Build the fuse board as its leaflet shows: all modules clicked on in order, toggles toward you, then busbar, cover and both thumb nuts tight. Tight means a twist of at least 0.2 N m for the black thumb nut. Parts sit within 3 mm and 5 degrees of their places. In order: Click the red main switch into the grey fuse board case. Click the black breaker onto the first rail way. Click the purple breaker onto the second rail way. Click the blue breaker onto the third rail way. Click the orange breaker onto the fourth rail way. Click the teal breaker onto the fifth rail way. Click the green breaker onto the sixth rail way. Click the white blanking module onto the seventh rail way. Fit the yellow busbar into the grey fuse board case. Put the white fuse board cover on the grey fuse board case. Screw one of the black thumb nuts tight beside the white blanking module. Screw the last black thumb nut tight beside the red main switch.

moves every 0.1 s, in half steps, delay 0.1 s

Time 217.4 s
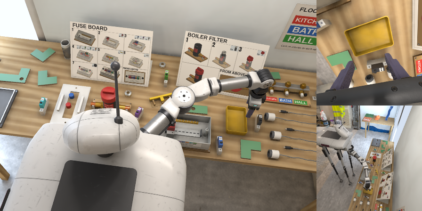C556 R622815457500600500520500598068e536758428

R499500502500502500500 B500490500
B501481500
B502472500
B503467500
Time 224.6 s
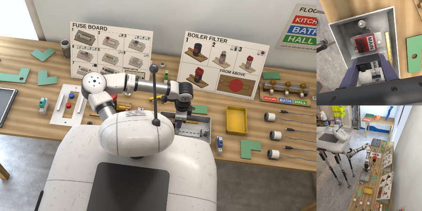C556 R540824442500600499511501599044e451749434

R498536499
R497530501
R499526502
R499522502
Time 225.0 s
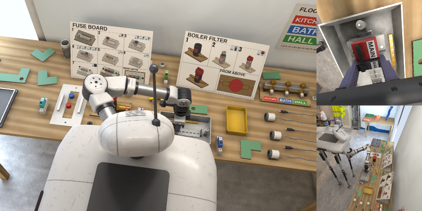C556 R540832442500600499512501599044e452752436

R499522502500500500500
hold
R499510502
R499502502
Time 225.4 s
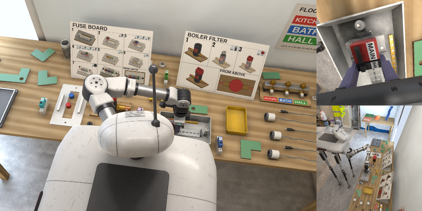C556 R540833442500600500512500599044e452753436

R499500502
hold
hold
R499502502500500500518
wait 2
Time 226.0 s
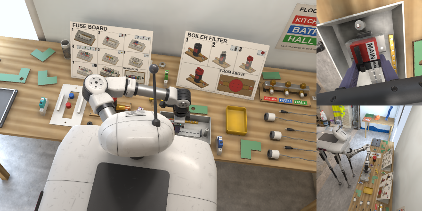C556 R540833442500600500512500599044e452753436

hold
hold
hold
R500486500
